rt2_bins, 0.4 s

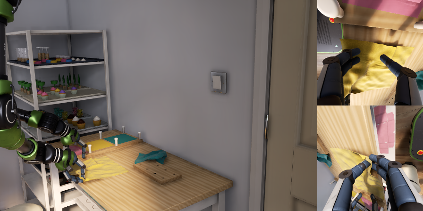R 341 -100 804, 52 4 -86, -85 14 -51, 0, tips 0 -6 147, 12 6 147, -12 5 149. L 406 85 818, 22 -4 -97, 97 6 22, 45, tips 0 32 145, 12 -31 146, -12 -31 146. Base. Camera -134 -1303 1383, 59 78 -21, 80 -60 -3

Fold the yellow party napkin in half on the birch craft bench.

0 128 128 128 128 128 128 255 128 128 128 128 128 128 128 128 128 105 131 126 124 112 131 162 128 128 128 128 128 128 128 128 128 128 128 128
